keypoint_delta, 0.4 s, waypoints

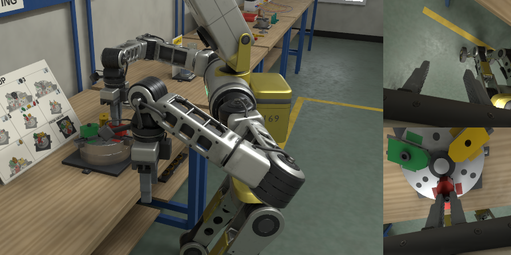R -230 581 1275, 0 100 0, 32 0 95, 12. L -78 504 768, 0 100 0, 10 0 100, 62. Base. Camera 725, 1 43 90, 100 -2 0

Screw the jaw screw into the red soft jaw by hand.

R500499500489500525507501475 L500500500501500500501501500 B500500500
